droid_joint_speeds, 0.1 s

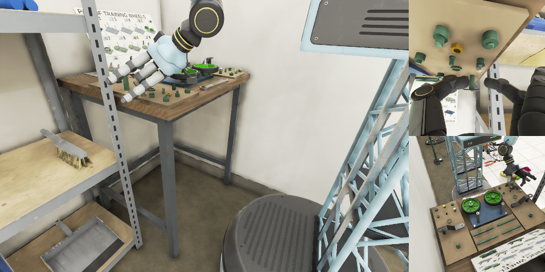R joints -48 50 -32 144 -3 -51 -55, 602 122 849, 72 6 -69, -6 100 2, 28, tips 0 -27 157, 30 122 159, 0 24 160, -30 125 157. Torso joints 530. Base. Camera 146 586 1012, 40 -78 -49, -88 -48 3

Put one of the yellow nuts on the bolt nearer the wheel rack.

[0.22, -0.39, 0.09, -0.12, -0.54, 0.96, 0.13, 0.82, 0.000, 0.000, 0.000, 0.000, 0.000, 0.000, 0.000, 0.000, 0.000, 0.000, 0.000, 0.000, 0.000, 0.000, 0.000, 0.00]
